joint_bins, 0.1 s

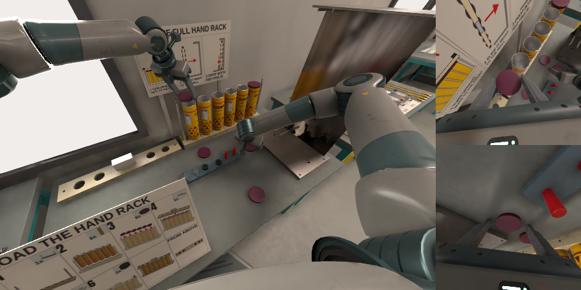R joints 93 39 -124 110 -129 76 -53, 643 -313 19, 39 -35 -85, 67 74 0, 102. L joints 109 19 -102 84 -88 63 37, 755 -2 304, 40 -24 -88, -51 -86 0, 72. Torso joints 699. Base. Camera 135 -18 624, 66 -14 -73, -21 -98 0

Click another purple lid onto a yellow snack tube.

128 128 128 128 129 128 128 123 125 131 126 135 115 121 138 120 128 128 128 128
